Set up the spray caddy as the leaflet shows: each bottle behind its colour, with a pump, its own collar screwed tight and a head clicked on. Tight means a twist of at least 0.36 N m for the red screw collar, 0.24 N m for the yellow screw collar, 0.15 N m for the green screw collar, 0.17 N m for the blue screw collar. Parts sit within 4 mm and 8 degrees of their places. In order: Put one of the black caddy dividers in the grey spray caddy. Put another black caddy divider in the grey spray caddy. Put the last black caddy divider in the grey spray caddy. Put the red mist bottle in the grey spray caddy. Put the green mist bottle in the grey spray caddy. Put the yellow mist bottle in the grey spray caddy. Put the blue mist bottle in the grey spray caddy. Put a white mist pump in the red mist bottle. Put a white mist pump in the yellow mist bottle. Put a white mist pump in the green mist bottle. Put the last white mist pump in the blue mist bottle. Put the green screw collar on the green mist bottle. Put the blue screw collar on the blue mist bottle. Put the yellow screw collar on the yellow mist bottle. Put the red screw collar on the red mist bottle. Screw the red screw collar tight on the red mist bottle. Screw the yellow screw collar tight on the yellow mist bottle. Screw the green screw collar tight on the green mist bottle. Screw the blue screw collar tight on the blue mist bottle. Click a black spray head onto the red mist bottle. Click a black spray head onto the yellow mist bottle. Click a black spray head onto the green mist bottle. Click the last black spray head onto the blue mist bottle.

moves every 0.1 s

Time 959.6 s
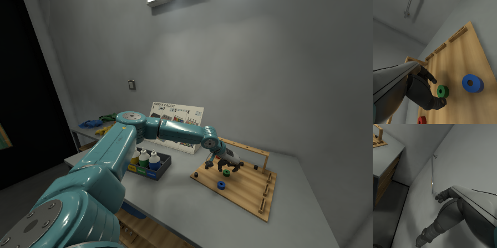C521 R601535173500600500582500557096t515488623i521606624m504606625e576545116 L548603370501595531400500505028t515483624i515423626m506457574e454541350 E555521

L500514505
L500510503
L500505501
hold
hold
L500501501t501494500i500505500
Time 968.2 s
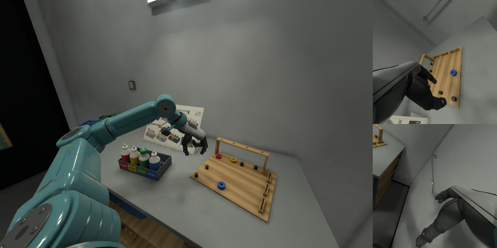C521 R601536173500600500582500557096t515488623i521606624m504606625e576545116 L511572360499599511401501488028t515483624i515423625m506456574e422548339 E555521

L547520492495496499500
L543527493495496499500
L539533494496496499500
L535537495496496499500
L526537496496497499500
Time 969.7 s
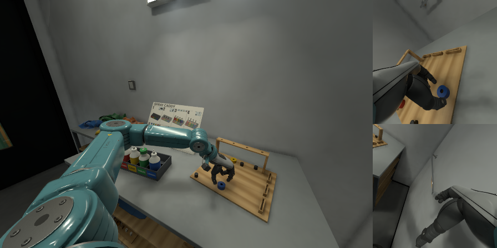C521 R601536173500600500582500557096t515488623i521606624m504606625e576545116 L537603354500600501402500479028t515483624i515423625m506456574e442547348 E555521

L500516500
L500512500
L500506500
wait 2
Lt500495500i500504500
hold
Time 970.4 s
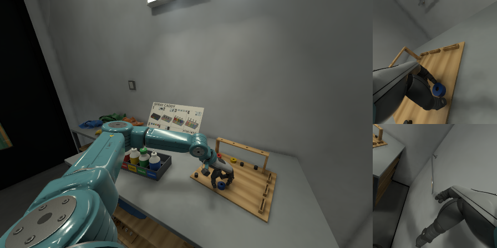C521 R601536173500600500582500557096t515488623i521606624m504606625e576545116 L537608354500600500402500479028t515483624i515423625m506456574e442548349 E555521

Li500504500
Lt500496500i500504500
Lt500496500i500504500
Lt500496500i500504500
Lt500495500i500504500
Lt500495500i500504500
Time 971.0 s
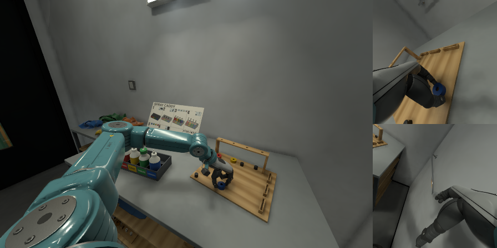C521 R601536173500600500582500557096t515488623i521606624m504606625e576545116 L537607354500600500402500479018t515477625i515431625m506456574e442548349 E555521

Lt500495500i500504500
L498495501500499500500t500496499i500502499
L494483502500498500500t501492498i501506498m500500498
L482474505500495500500t501490497i502509497m500500497
L467472509500490500500t501494499i501506499
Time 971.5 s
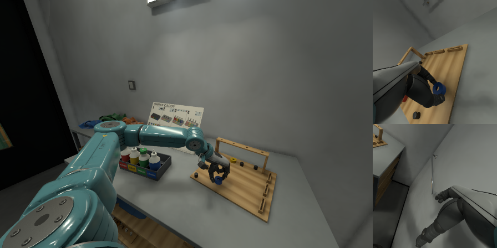C521 R601536173500600500582500557096t515488623i521606624m504606625e576545116 L532600356500600501404500473015t515474624i516432625m507456572e438547347 E555521

L457474511500487500500t500496499i500504499m500500497
L453475512500486500500t500495499i500505499m500500497
L453474512500485500500t501494499i501507499m500500497e463510478
Re500500499 L453474512500485500500t501492499i501508499m500500497e468514479
L453474513500486501500t501491498i501509498m500500497
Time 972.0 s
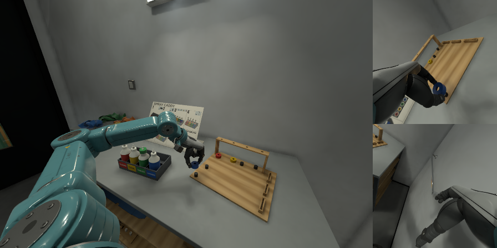C521 R601535173500600500582500557096t515488623i521606624m504606625e576545116 L506585362501600501414501448015t515475624i515433625m507456568e417551336 E555521

L453474512499486501500t500490498i501510498m500500497
L452475512499486501500t500489497m500500497
L453474513500486501500t501488497i502512497m500500497
L453474513500485501500m500499498e488510486
L453474513500485500500e492510489
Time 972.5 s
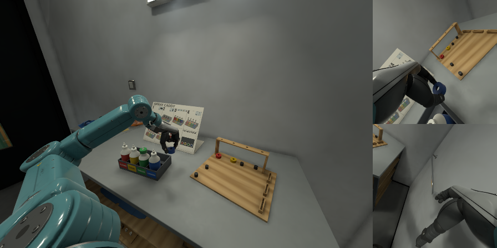C521 R601535173500600500582500557096t515488623i521606624m504606625e576544116 L481571369500600501431501427014t515474624i515433625m507456563e406557326 E555521

L454478513500486500500
L454483512500486501500
L464496510500488501500
L481513506500494501500
L493518502t501490498i501510498m500500499
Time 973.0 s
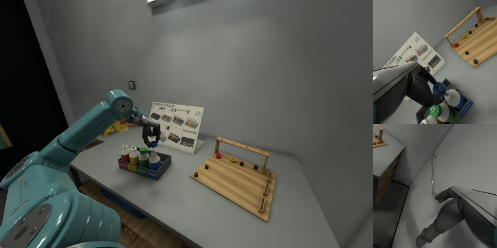C521 R601535173500600500582500557096t515488623i521606624m504606625e576544116 L463569374500600500446500416015t515474624i516433625m507455563e402561319 E555521

L499510500t500494499i500507499
L500503500t500495499i500505499m500500501
Lm500500502
Lm500500503
L500501500501500500500i501506499
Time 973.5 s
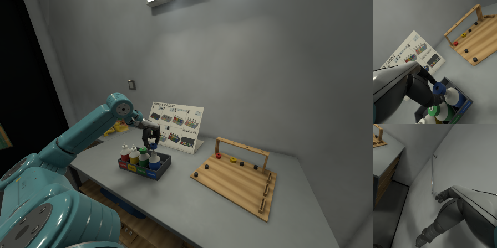C521 R601535173500600500582500557096t515488623i521606624m504606625e576544116 L463571374500600501446500416015t515474624i515432625m507455565e401562318 E555521

L499503500503500499500
L498506500
L499509500501500499500
L500510500
L500510500
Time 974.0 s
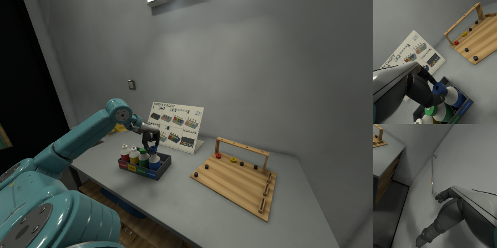C521 R601535173500600500582500557096t515488623i521606624m504606625e576544116 L463575374501600503446503416015t515474624i515432626m507455565e399563315 E555521

L500510500
L500509500
L500507500
L500507500
L500505500
